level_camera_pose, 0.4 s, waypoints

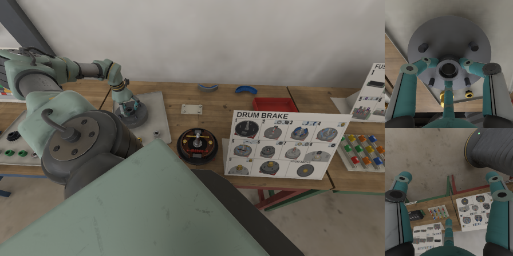R 525 223 -149, 0 100 0, -67 0 74, 142, tips 0 -82 147, 71 41 147, -71 41 147. L -337 614 561, 0 100 0, 90 0 44, 42, tips 0 29 146, 25 -16 147, -24 -14 146. Base. Head 48 54. Camera 681, 0 81 58, 100 0 0
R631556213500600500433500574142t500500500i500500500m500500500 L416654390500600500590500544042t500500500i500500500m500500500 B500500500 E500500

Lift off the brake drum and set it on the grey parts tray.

R631556212500600500433500574142 L416653390500600500590500544027t500463479i456527464m542525465
